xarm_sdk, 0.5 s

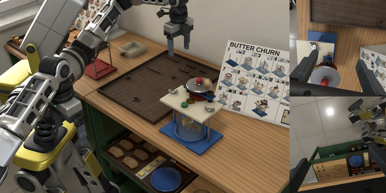R 249 -198 332, 0 0 -100, -91 41 0, 110. L 408 367 321, 0 0 -100, 53 85 0, 70. Base. Camera 756 -806 970, -33 75 -58, 93 35 -7
right.set_servo_cartesian([249.2, -198.2, 331.7, 179.9, -0.2, -114.1])
right.set_gripper_position(850)
left.set_servo_cartesian([408.1, 367.0, 321.4, -179.9, -0.1, 147.8])
left.set_gripper_position(539)
base.move(0.0, 0.0, 0.0)

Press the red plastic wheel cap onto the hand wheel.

right.set_servo_cartesian([249.5, -198.4, 331.6, 180.0, -0.2, -114.1])
left.set_servo_cartesian([398.7, 371.9, 324.4, -179.8, -0.5, 147.5])
